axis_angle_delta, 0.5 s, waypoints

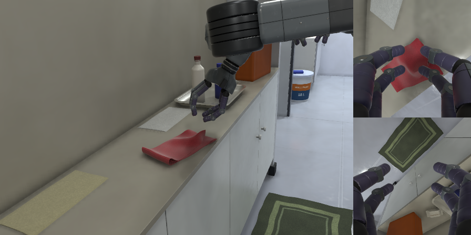R 644 -39 1124, 0 0 -100, 0 100 0, 79, tips 22 -49 176, 22 49 176, -22 49 176, -22 -49 176. L 542 504 931, 17 53 -83, -24 -80 -55, 27, tips 22 24 175, 22 -23 176, -22 -23 176, -22 23 176. Camera -434 884 1320, 89 -26 -36, -31 -95 -7

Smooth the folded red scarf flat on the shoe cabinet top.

right position: 0.0 0.0 0.0; gripper: 8.0; thumb: 0.0 0.0 0.0; index: 0.0 0.1 0.0; middle: 0.0 0.1 0.0; ring: 0.0 -0.1 0.0
left position: -1.3 -0.7 -0.3; rotation: -0.42 0.38 -0.83 32.3; gripper: 2.8; thumb: 0.0 0.0 0.0; index: 0.0 -0.1 0.0; middle: 0.0 -0.1 0.0; ring: 0.0 0.1 0.0
